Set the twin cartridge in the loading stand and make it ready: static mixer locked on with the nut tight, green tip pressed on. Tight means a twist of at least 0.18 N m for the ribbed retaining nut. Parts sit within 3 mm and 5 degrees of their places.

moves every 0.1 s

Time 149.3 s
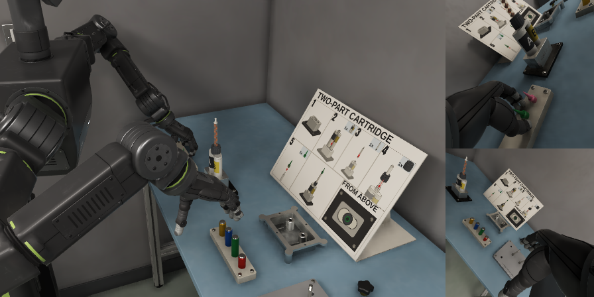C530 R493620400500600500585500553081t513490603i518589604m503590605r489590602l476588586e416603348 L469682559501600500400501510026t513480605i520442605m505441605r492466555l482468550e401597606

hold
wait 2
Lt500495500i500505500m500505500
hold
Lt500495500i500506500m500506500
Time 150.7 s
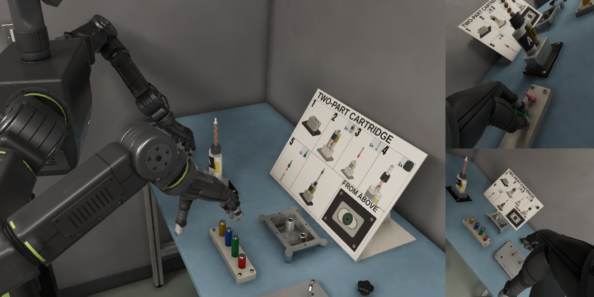C530 R493620400500600500585500553081t513490603i518589604m503590605r489590602l476588586e416603348 L469682559501600500400501509006t512472605i520456606m506451605r492466555l482467550e401597606

Lr500500497l501500498
Lt502485495l501500498
Lt501486495i499506498m500509496r500500498l500500498
L499498500r500500498l500500498
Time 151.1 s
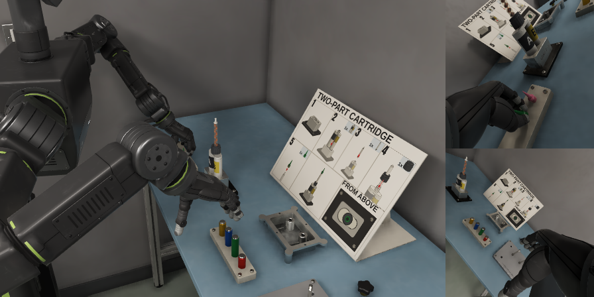C530 R493620400500600500585500553081t513490603i518589604m503590605r489590602l476588586e416603348 L469682559501600500400501509005t513470604i520454605m504451605r492466552l483467547e401597606

L499496500
L500494500r500500498l500500498
L500491499
L500488499r500500498l500499498
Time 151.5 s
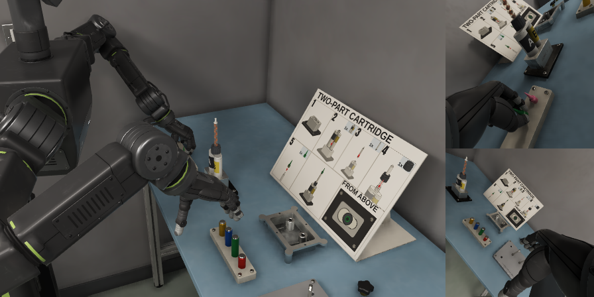C530 R493620400500600500585500553081t513490603i518589604m503590605r489590602l476588586e416603348 L469680559501600500400501509005t513470604i520455605m505451605r492467550l482467545e400597605

L499485500
L500483501
L502481501500501500500r500499499l500499499
L505479500500502500500
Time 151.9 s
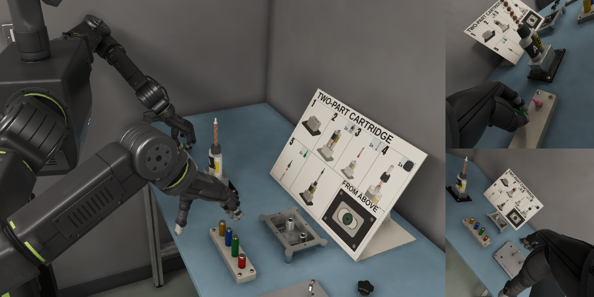C530 R493620400500600500585500553081t513490603i518589604m503590605r489590602l476588586e416603348 L469674559501600500400501510004t513470604i520455605m505451605r492466548l482466543e395596605

L507476501500503500500
L509474501500503500500e496495500
L511471501500503500500t500487495r499499499l500499500
L514469500500503500500
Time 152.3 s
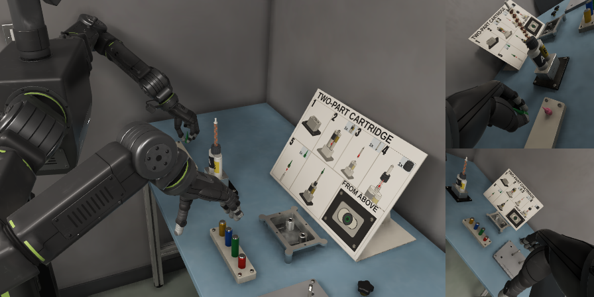C530 R493620401500600500585500553081t513490603i518589604m503590605r489590602l476588586e416602348 L473665559501600501401501513004t513470604i520455605m505451605r492465547l482465543e393595605

L516468498500503500500
L519466494500503500500
L521466491500504500500
L521465488e521496501
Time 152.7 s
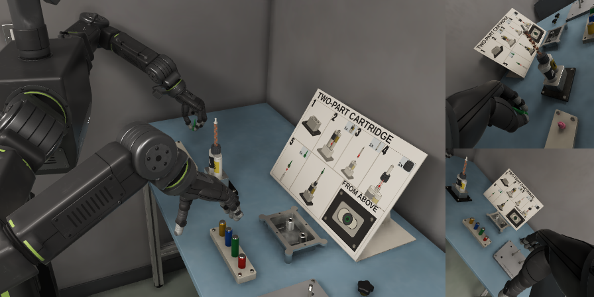C530 R493620401500600500585500553081t513490603i518589604m503590605r489590602l476588586e416602348 L479654558501600501401501517004t513470604i520455605m505451605r491465547l482465543e397593606

L521465486500503500500
L519464484
L517464483
L515464480e526491498
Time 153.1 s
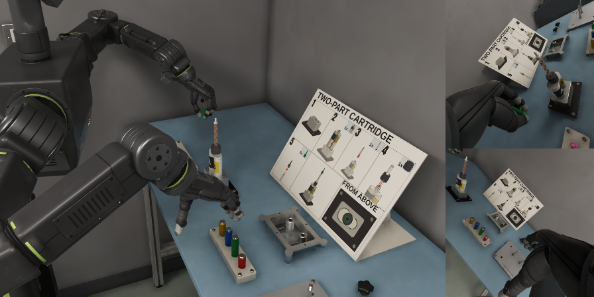C530 R493620400500600500585500553081t513490603i518589604m503590605r489590602l476588586e416603348 L487641553500600501402500520004t513470604i520455605m505451605r491465547l482465543e406591606

Re500499500 L514463477
L513465474e531488495
Re498495500 L511468473
L508477472e530492493
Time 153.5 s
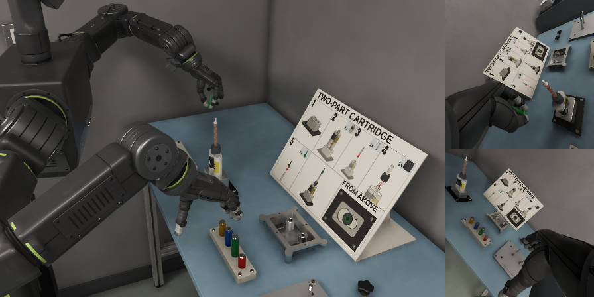C530 R493620400500600500585500553081t513490603i518589604m503590605r489590602l476588586e416604348 L491630545500600501402500520004t513470604i520455605m505451605r491465547l482465543e417586604

L507485472i498507497m500510496r500499500
L505494472t500486495e528492491
L504498472t500484494i498508497m500511495
L503500473
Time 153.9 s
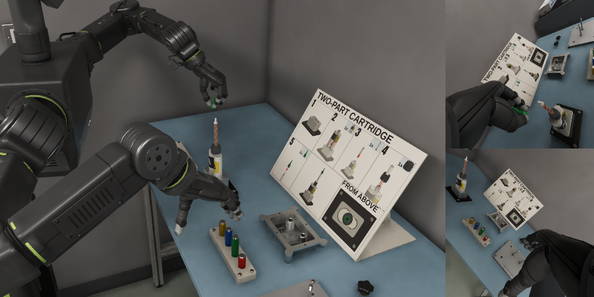C530 R493620400500600500585500553081t513490603i518589604m503590605r489590602l476588586e416603348 L494625534500600501402500520004t512470604i520455605m506452606r491464547l482464543e427582600

L502502474t501483494
L501502480t502482493m498512494
L500502489
Lm499512494
